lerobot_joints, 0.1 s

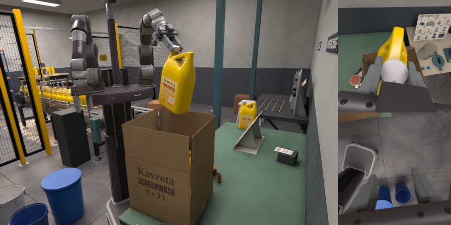R joints 22 1 20 127 1 24 126, 339 -299 542, 13 -5 -99, 50 -86 11, 60. L joints -16 7 17 71 -24 45 35, 596 108 826, 70 11 -70, 15 -99 0, 44. Torso joints 979. Base. Camera 1417 -426 806, -83 49 -29, 51 86 -3
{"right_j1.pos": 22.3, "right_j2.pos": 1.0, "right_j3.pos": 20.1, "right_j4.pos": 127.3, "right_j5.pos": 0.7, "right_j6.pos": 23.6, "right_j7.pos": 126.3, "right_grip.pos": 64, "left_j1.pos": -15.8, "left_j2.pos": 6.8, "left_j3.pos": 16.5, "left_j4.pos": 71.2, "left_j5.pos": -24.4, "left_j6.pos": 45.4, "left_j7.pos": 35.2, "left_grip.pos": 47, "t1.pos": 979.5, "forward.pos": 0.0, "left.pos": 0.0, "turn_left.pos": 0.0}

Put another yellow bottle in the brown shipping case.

{"right_j1.pos": 22.6, "right_j2.pos": 0.9, "right_j3.pos": 20.2, "right_j4.pos": 127.6, "right_j5.pos": 0.9, "right_j6.pos": 23.3, "right_j7.pos": 125.9, "right_grip.pos": 64, "left_j1.pos": -16.2, "left_j2.pos": 6.0, "left_j3.pos": 16.2, "left_j4.pos": 71.3, "left_j5.pos": -24.8, "left_j6.pos": 46.0, "left_j7.pos": 35.5, "left_grip.pos": 37, "t1.pos": 980.5, "forward.pos": 6.6, "left.pos": -11.1, "turn_left.pos": 0.0}
